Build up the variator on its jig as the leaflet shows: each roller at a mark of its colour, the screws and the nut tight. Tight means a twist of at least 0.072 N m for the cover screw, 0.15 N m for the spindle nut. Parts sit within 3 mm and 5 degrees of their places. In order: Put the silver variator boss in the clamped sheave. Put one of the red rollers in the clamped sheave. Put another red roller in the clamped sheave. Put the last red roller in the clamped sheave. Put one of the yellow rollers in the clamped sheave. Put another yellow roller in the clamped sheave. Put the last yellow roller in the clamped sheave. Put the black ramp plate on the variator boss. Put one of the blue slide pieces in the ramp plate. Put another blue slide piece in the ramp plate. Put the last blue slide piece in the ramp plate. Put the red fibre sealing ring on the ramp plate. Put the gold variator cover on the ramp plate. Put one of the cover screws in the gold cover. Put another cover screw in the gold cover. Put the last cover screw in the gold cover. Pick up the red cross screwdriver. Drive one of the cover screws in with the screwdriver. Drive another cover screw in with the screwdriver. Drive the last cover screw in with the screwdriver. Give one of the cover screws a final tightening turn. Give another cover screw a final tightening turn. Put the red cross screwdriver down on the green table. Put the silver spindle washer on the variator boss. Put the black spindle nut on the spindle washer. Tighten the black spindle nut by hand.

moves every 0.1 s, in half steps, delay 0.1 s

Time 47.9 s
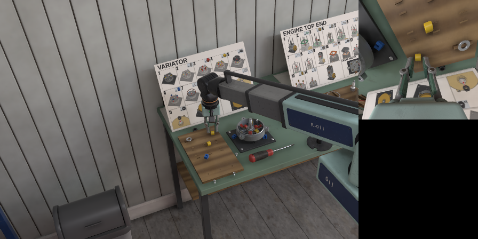C538 R504774578500600500400500496022e519711559

hold
hold
hold
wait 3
R500490500
R504480500500504500500
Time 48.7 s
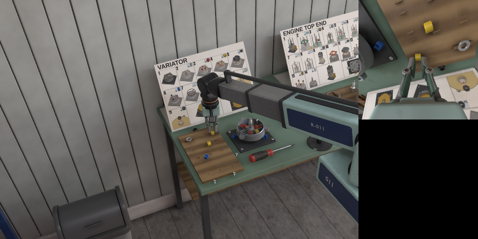C538 R504774578500600500400500496013e519711559

R523464493500518500500
R547454486500540500500
R571446477500570500500
R586446471500596500500
R594450470500612500500
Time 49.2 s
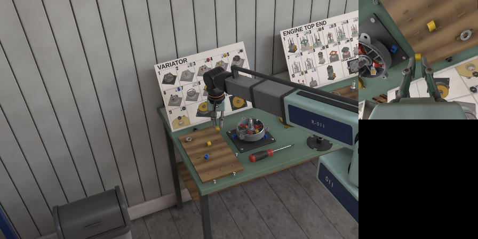C538 R514765575500600500405500530013e528703555

R599458470499618498500
R601472469497614499500
R599486470499606498500
R577508476500584500500
R552526484500558500500
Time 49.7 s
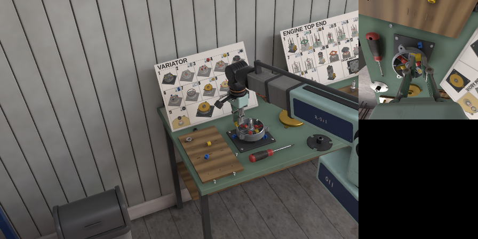C538 R533759570500600500449500586013e544698549

R525528492500530500500
hold
hold
hold
R500510500
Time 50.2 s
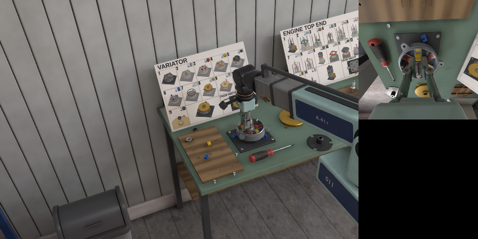C538 R538763568500600500467500594013e550701547

R500520500
R500526500500502500500
R500522500
hold
R500506500
